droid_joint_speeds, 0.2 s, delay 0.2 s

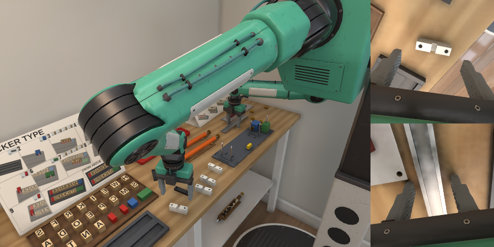R joints 10 21 -26 90 23 -90 115, 493 -235 14, 0 0 -100, -100 0 0, 52. L joints 43 74 -96 119 48 -54 -6, 323 385 82, 0 -1 -100, -91 -42 0, 86. Torso joints 851. Base. Camera -131 801 694, 60 -63 -49, -74 -67 -5

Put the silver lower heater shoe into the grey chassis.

[0.01, -0.01, -0.03, -0.02, -0.05, 0.00, 0.02, 0.83, 0.00, 0.00, 0.00, 0.00, 0.00, 0.00, 0.00, 0.22, 0.000, 0.000, 0.000, 0.00]
